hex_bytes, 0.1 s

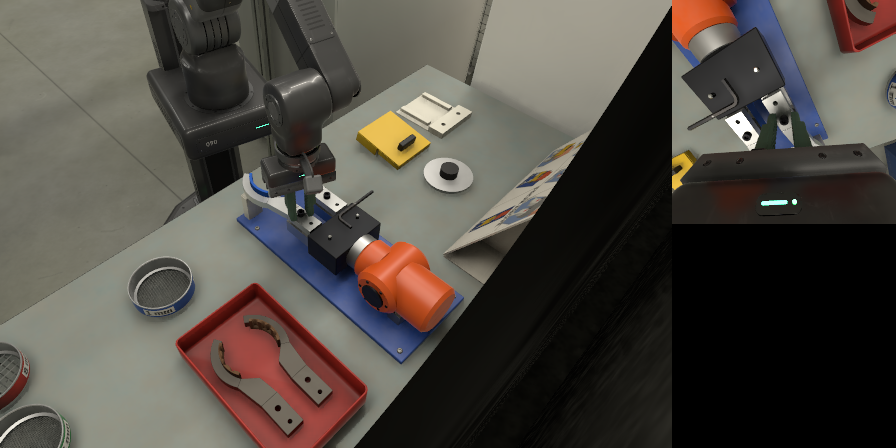R -50 626 566, 0 100 0, -92 0 -39, 20. Base. Camera 723, 1 76 65, 100 -2 0

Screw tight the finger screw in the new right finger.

7FE8098097FF7FD814DA8800800800
